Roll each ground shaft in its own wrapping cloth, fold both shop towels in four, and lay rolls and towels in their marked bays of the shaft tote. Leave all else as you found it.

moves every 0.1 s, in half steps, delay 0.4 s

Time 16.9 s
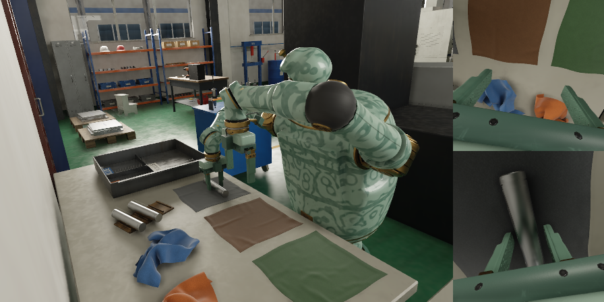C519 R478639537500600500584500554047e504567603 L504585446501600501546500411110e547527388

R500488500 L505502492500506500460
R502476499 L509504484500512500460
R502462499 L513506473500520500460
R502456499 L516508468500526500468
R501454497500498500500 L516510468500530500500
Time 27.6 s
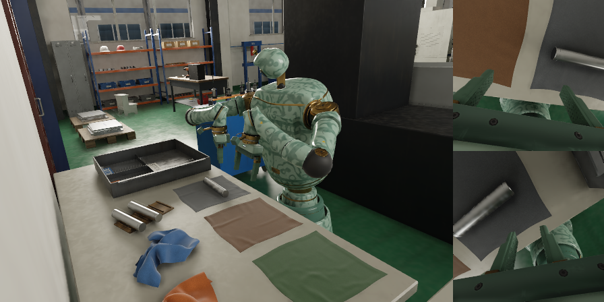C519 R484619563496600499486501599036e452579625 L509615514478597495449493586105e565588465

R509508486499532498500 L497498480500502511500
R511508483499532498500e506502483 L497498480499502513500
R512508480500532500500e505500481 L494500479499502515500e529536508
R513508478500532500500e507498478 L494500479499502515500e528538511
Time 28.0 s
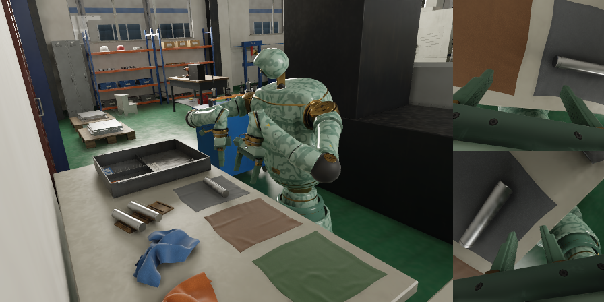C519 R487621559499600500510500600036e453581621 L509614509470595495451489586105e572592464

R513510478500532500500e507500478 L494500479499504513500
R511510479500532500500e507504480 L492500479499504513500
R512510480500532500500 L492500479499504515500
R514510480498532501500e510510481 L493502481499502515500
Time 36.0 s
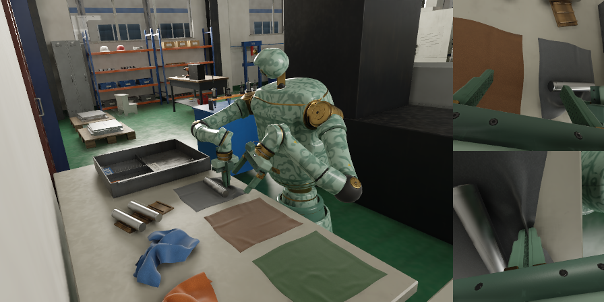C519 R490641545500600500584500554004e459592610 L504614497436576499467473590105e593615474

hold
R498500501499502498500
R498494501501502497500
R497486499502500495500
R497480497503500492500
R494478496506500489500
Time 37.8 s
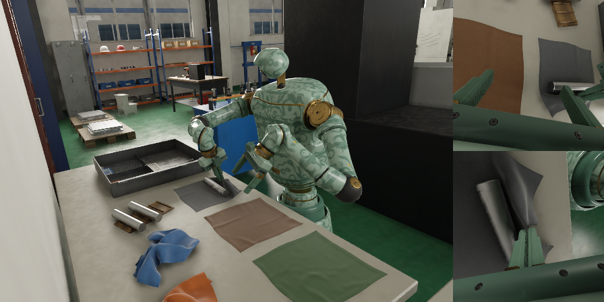C519 R484632542527595516580469551002e460585605 L504614497436577499467473590105e593615474

R493498498504500494500
hold
hold
hold
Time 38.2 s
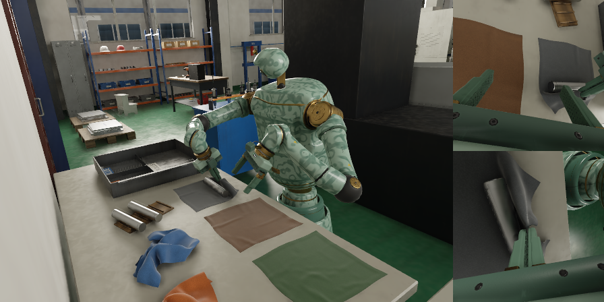C519 R482631540536591521577459549002e461583601 L504614497436577499467473590105e593615474

R503500503499500503500
R508500503496500506500
R511500506495500510500
R514500509494500513500
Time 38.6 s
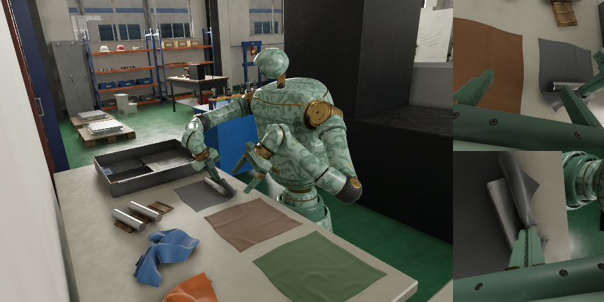C519 R481631540537590522576457548002e462582600 L504614497436577499467473590105e593615474

R514502509492498514500
R517502511491498514500
R517504511491500514500
R514508509491500514500
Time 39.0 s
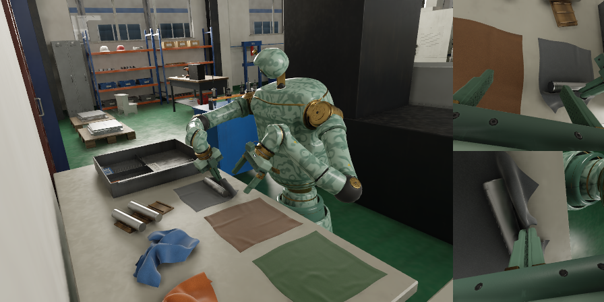C519 R483631541532593520578462549002e461583601 L504614497436576499467473590105e593615474

R514512509491500514500
R512516510491500514500
R512518508491500516500
R511520506491500516500
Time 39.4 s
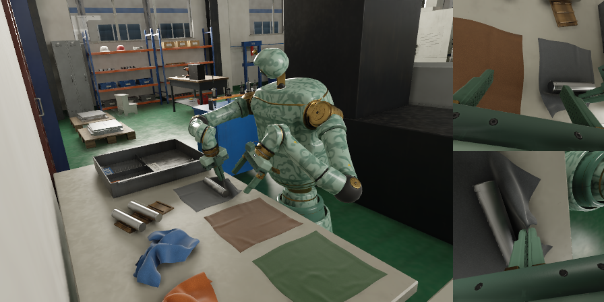C519 R486632543522597514582474552002e459584605 L504614497436576499467473590105e593615474

R508520505491500516500
R507520506491500514500
R506518504491500510500
R505516502494500507500
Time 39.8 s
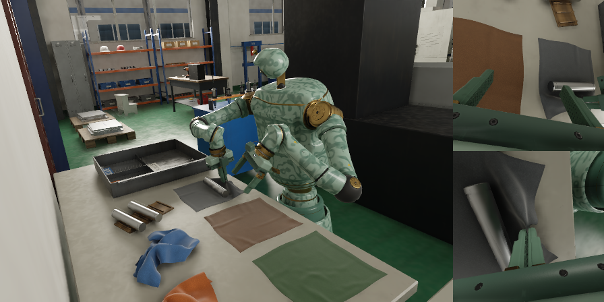C519 R488635544511599507584487553002e459587608 L504614497436577499467473590105e593615474

R503514501
R502510499499500503500
R500504500
hold
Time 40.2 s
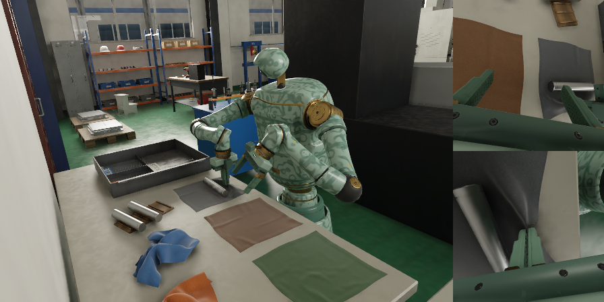C519 R490639545502600501584498554002e459590610 L504614497436577499467473590105e593615474

hold
R506500504500500500514
R509500507500500500512
hold
hold
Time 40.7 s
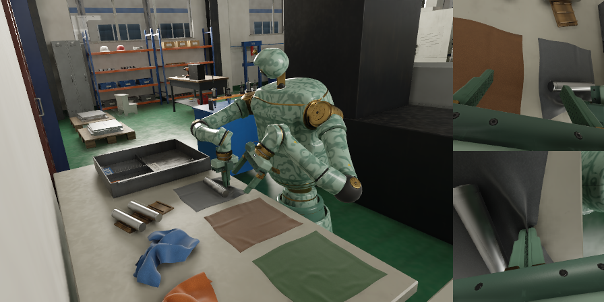C519 R490641545500600500584500554002e459591610 L504614497436576499467473590105e593615474

hold
hold
hold
R506498504500500500512
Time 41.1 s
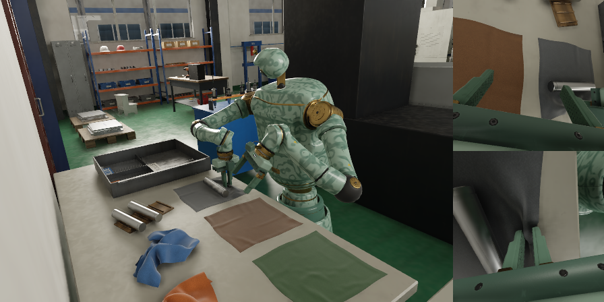C519 R491641546500600500584500554014e459591610 L504614497436577499467473590105e593615474

R511500506
R508500505
hold
hold
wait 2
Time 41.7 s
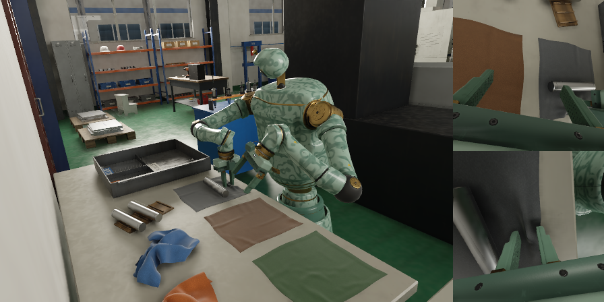C519 R492641546500600500584500554026e459592610 L504614497436577499467473590105e593615474

R505500502500500500511
R508500505
hold
hold
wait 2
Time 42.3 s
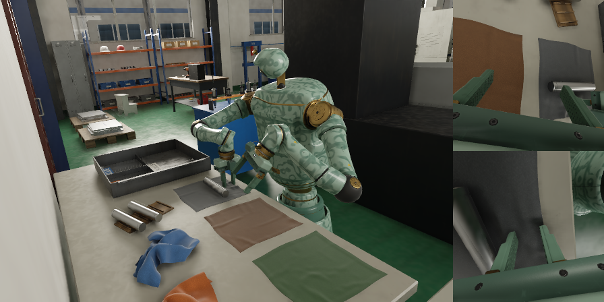C519 R493641547500600500584499554037e459592610 L504614497436577499467473590105e593615474

hold
R503498501500500500493 L501500502502496499460
R503496501 L502500506505490496460
L501500508509484495460
R500494500 L500500511512480491465
R500492500 L501502513513478491500
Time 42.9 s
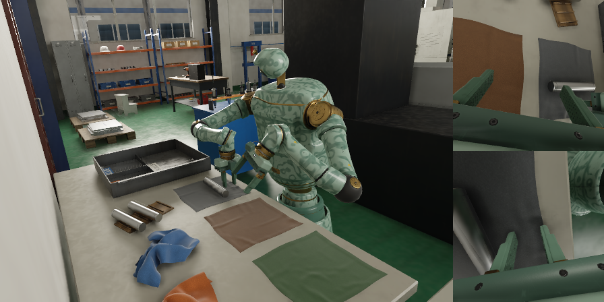C519 R493641547500600500584499554034e459592610 L504614497436577499466473590103e593615474

R500492500 L503502514515478490500
R500492500 L503504514515476490500
R500492500 L502504516515476490500
R501494502 L502506516515476490500
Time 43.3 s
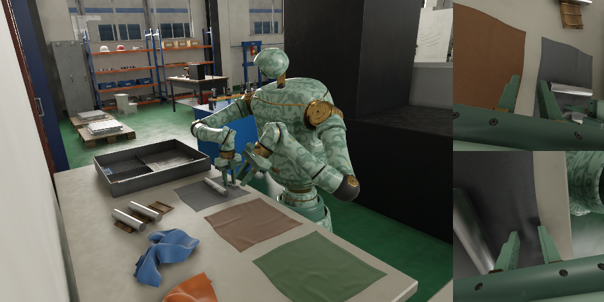C519 R493640547500600500584499554030e459592610 L504615498440580497454469583030e590613472

R501494502 L502506516515476490500
R503494501 L500506517515476490500
R503494501 L501506519515476490500
R501494502 L501506519515476490500e473486497
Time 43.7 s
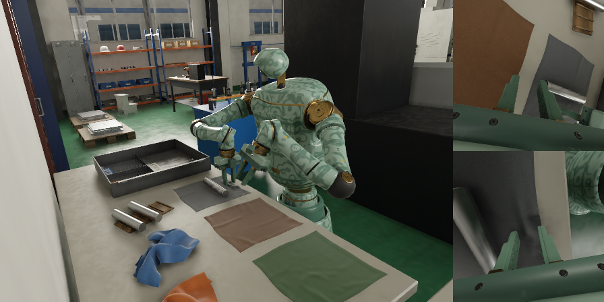C519 R493639547500600500584499554030e459591610 L504616501446584496439464570030e585609470

L501504519513476489500e473486497
R498496501 L501506519511474489500
R499496503 L503506518509474490500
R498496505 L503506518508474488500
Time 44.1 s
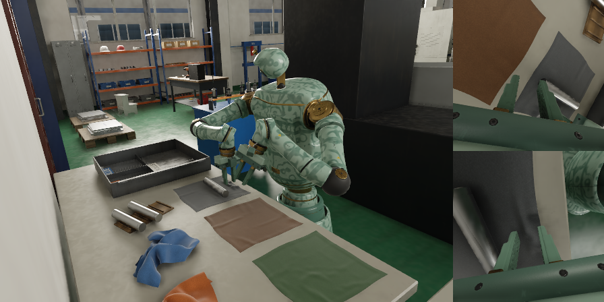C519 R493638547500600500584499554030e459590610 L504617505454588497425462554030e580605468

R497496508 L501506519508474488500
R495494510 L500508522506472489500
R494494513 L502508521506472489500
R493496516 L502508523506472487500
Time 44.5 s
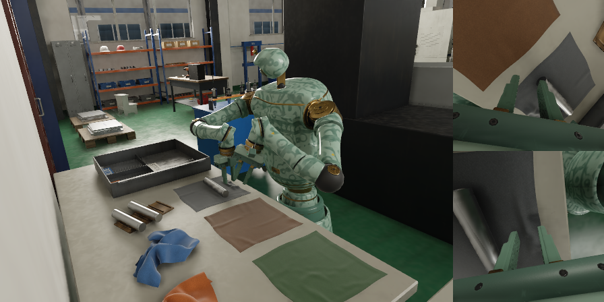C519 R493637547501600500584499554030e459589610 L504619509461592496413465536030e575602468

R491496516 L500510523506472487500
R490496519 L500512523506474489500
R490496519 L500512522508474488500
R490496519 L500512523508474488500
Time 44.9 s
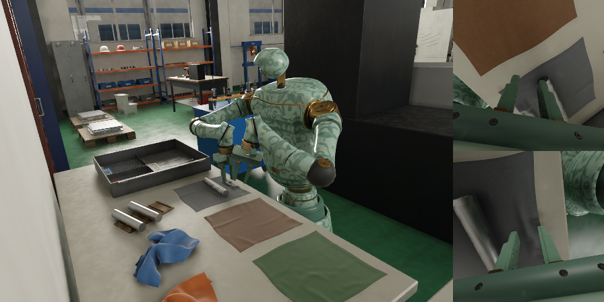C519 R492636550501600500584499554030e458589612 L504621513470595493405472516030e568596467

R491496521498500501500 L499512526506472489500e470492511
R491496521 L500514528506474489500
R489498521 L500516528506474489500
R489498521 L502518527506474489500
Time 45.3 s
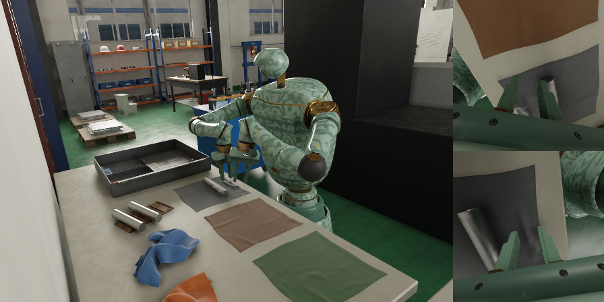C519 R490636553500600500584499553030e456588616 L504623517481598493402480495030e561592468

R491498521 L500518528506472489500
R492498518 L499520526506472489500
R492500518 L500522528507474491500
R493506516 L500528523506476493500
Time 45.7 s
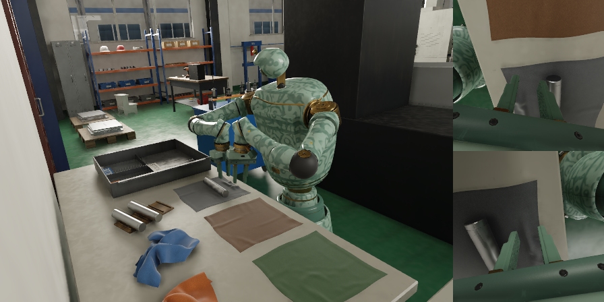C519 R487635558500600499584500554030e455588621 L504627523490599494404489475030e555590471

R494510513 L500530523504480494500
R497512510 L500526517503486497500
R497508508 L499518513502490499500
R500504504 L500510506
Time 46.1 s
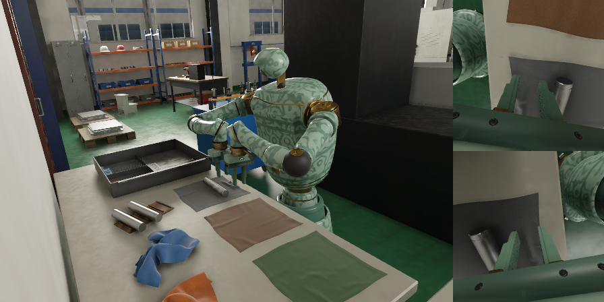C519 R485635562500600499585500553030e454588626 L504632528498600498410497457030e551589473

hold
hold
R500498500
hold
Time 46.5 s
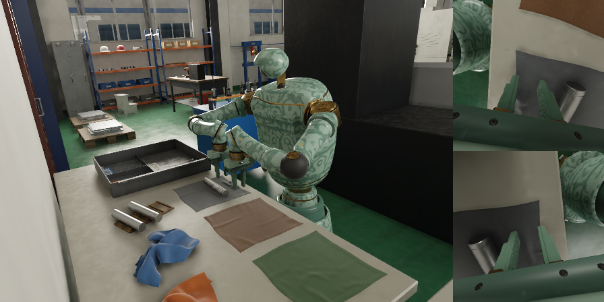C519 R485637563500600500585500553030e454589628 L504637532501600499415500448030e549592476

hold
R500502500 L500502500
R500506500 L500506500e501512504
R500508500501500502500 L500508500e501514504
R500508500 L498508501
R500508500 L498510501
R500508500 L501510502499500498500
